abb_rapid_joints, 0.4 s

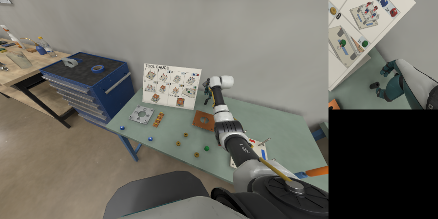R joints 44 25 57 19 -66 -2, 624 -478 940, 0 -1 -100, 98 -21 0, 40, tips 15 19 124, 24 74 125, 7 75 125, -10 40 66, -21 39 60. Torso joints 402. Base. Head -12 48. Camera 75 -21 1502, 64 -14 -75, -21 -98 0
MoveAbsJ [44.2,25.4,56.9,19.2,-65.5,-1.9], vmax, fine, tool0;
g_MoveTo 40.4;
Set_thumb [14.7,19.1,123.9];
Set_index [23.6,74.3,125.0];
Set_middle [6.6,74.9,125.4];
Set_ring [-9.7,40.5,66.1];
Set_little [-21.0,38.6,59.9];
Set_torso [402.3];
Set_base [0.0,0.0,0.0];
Set_head [-12.0,48.0];

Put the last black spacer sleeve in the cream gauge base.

MoveAbsJ [44.8,25.0,56.0,18.8,-65.2,-2.1], vmax, fine, tool0;
g_MoveTo 40.2;
Set_thumb [14.8,19.2,123.9];
Set_index [24.0,74.4,124.9];
Set_ring [-9.8,40.4,65.2];
Set_little [-20.8,38.6,59.9];
Set_base [-0.3,-0.2,0.0];
